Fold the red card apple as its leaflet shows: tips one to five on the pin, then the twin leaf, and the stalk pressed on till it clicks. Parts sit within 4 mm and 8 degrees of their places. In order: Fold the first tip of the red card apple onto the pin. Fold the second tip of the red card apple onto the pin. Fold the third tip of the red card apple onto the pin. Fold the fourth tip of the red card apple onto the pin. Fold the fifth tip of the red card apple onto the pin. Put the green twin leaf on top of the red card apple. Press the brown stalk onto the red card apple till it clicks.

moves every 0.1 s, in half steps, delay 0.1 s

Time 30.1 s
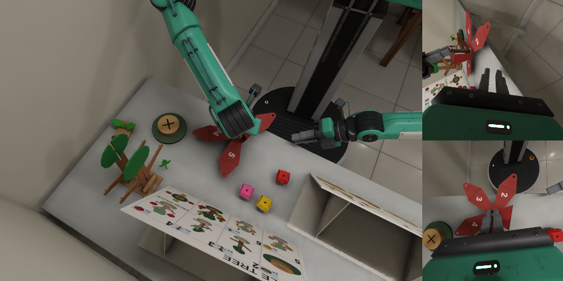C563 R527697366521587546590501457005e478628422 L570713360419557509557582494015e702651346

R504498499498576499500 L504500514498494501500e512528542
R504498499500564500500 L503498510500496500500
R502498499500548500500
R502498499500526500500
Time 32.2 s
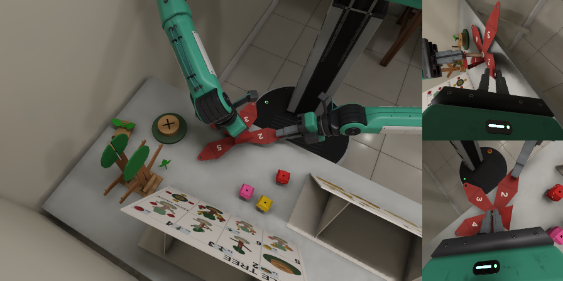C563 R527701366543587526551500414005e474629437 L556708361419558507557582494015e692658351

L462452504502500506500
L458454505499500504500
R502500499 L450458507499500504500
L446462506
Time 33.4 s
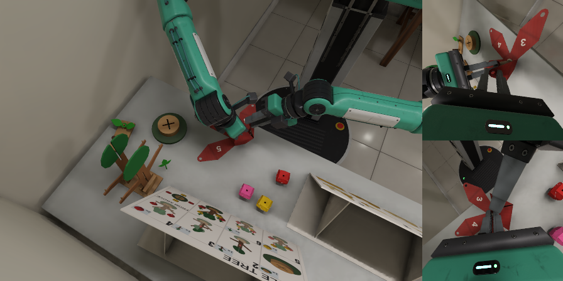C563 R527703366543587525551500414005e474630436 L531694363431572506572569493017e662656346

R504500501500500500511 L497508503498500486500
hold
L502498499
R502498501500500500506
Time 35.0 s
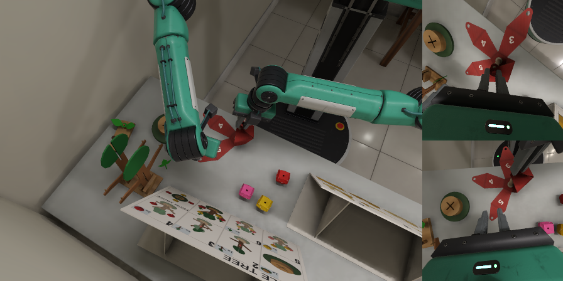C563 R498694348518587547594500466021e479621412 L526698364478598502597522491015e631643345

R502498501 L500498500499500490500
R502496501498500501500
hold
hold
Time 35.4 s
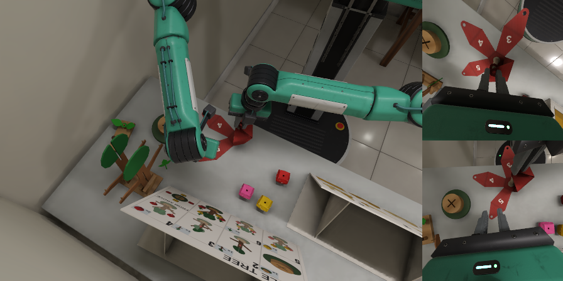C563 R498694348517587547594500467021e479621411 L525698364485599501598516491015e625640347

hold
hold
hold
hold
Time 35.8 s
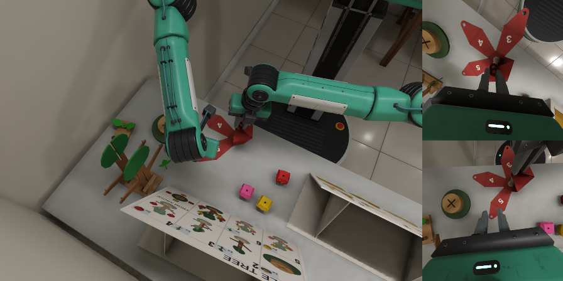C563 R498694348517587547594500467021e479621411 L525699363484599501598516491015e625640347

Le495492495
L503498503e492480486
Le490470478
L500502500498500492500e475466490
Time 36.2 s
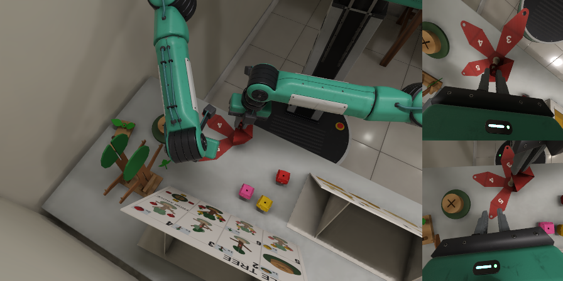C563 R498694348517587547594500467021e479621411 L525699364484599501598516491015e625638345

L498510501497500472500e439464521
L495514504498500461500e419468547
L495512504498500469500
L501512502498500486500
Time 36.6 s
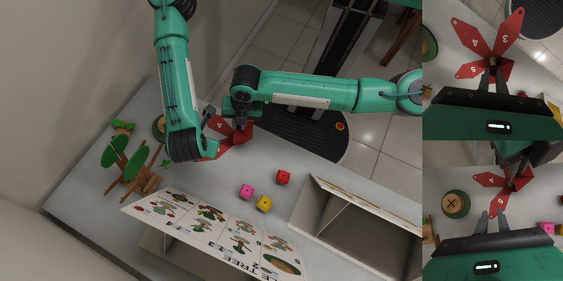C563 R498694348517587547594500467021e479621411 L524701364504600500600496491015e614631348

L506514500499500502500
L508514500501500510500
hold
L504506501
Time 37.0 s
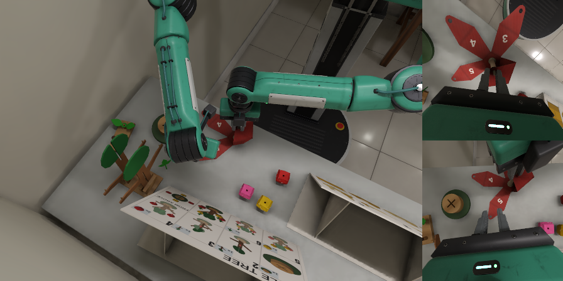C563 R498694348517587547594500467021e479621411 L524703364504600500600496491015e612631350

hold
hold
L504480501
L510458499499500504500
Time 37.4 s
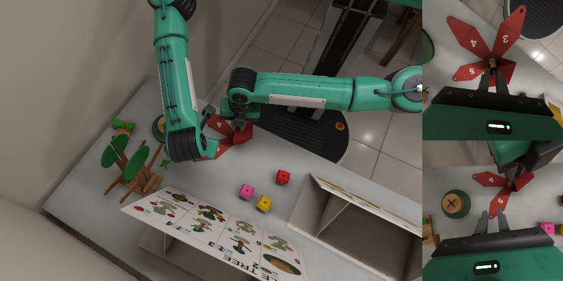C563 R498694348517587547594500467021e479621411 L524703364504600499600496491015e613631350

L531454498502498522500
L557464495505498540500
R523496508500494500500 L587482493505500550500e664546431
R548494522500486500500 L612498492505500555500e697556448
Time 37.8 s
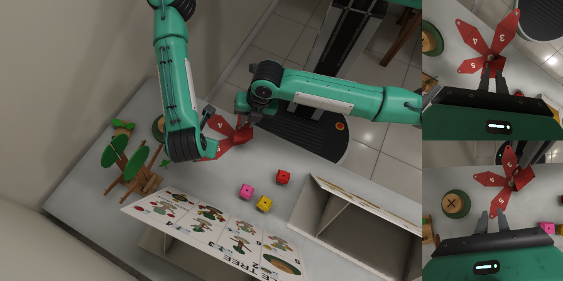C563 R498694348517587547594500467021e479621411 L532695363484599501598516492015e626633339

R570494537501478502500 L625516493505500555500e714556473
R587494547501470502500 L623528496505500555500
R593500553500458500500 L613548496506500559500
R589506559500448500500 L600564496507500562500
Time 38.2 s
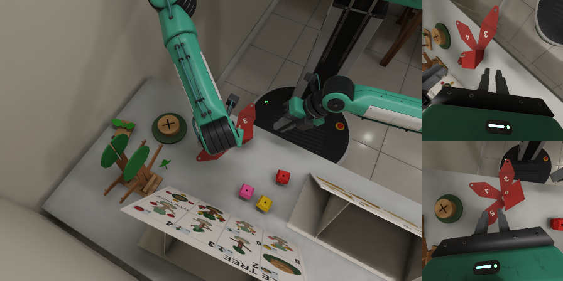C563 R514693356506587549599500486021e479622413 L557700361446584504584554493015e670644333

R563512549500450500500 L570562498505500557500e644538571
R530516533502460499500 L531552500504500545500e579538568
R507514517502476499500 L506534500501500527500
R498506507 L500514500
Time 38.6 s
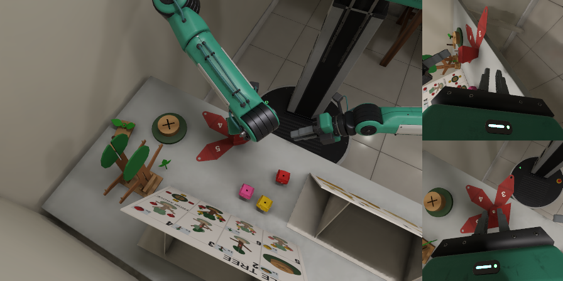C563 R525696365490587549598501520021e480625413 L569712361420559507559581495015e701652346

hold
hold
hold
R502514506499502498500
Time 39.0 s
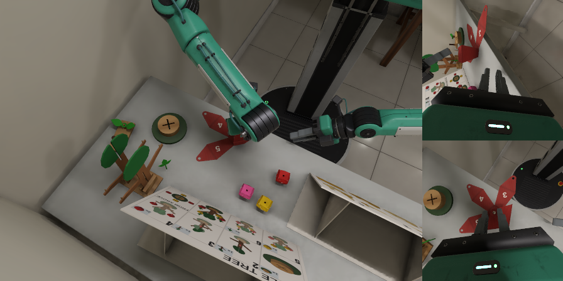C563 R525696365489587549598500521021e480625413 L569713361418558506557582495015e702654349

R501530510
R500530508
R501518504500500500494
R502508501
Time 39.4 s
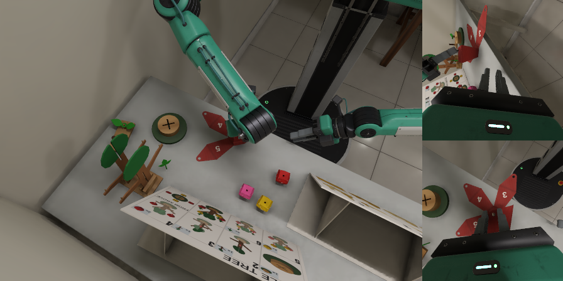C563 R525702366490587549598499520021e481627414 L569713361418558506557582495015e702654349

hold
hold
R501500502500500500484
hold
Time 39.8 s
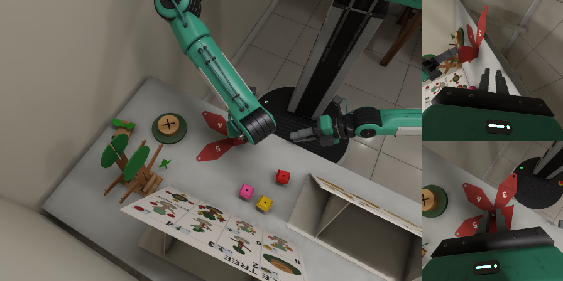C563 R525702366490587549598499520008e481627414 L569713361418558506557582495015e702654349

hold
hold
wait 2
R502486501500518500500
R502472501500536500500e487490512
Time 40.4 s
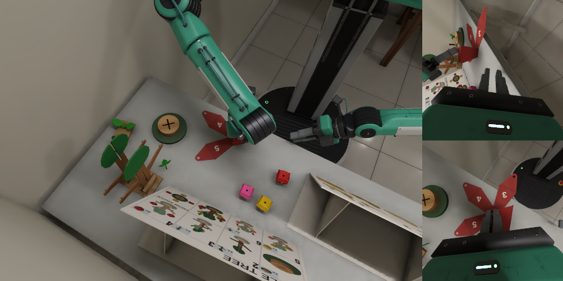C563 R525702366490587549598499520004e481627414 L569713361418558506557582495015e702654349

R502468501498556501500
R505476503500572500500
R505488503502578499500
R504496501500580500500
